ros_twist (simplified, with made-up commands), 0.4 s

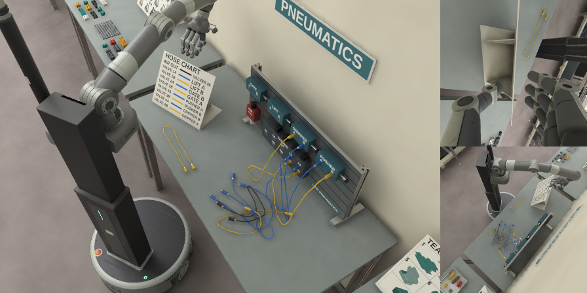R 673 -61 320, -49 10 -86, -84 18 50, 46, tips 0 -35 179, 30 37 181, 0 35 182, -30 37 181. Base. Camera -719 -960 1515, 57 31 -76, 46 -89 -2

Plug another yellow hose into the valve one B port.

twist: {linear: {x: 0.000, y: 0.000, z: 0.000}, angular: {x: 0.00, y: 0.00, z: 0.00}}
gripper: {position: 0.152}
thumb: {thumb_x: 0.000, thumb_y: -0.084, thumb_z: -0.013}
index: {index_x: 0.000, index_y: 0.130, index_z: -0.046}
middle: {middle_x: 0.000, middle_y: 0.087, middle_z: -0.013}
ring: {ring_x: 0.000, ring_y: 0.130, ring_z: -0.046}
cmd_vel: {linear: {x: 0.000, y: 0.000}, angular: {z: 0.000}}
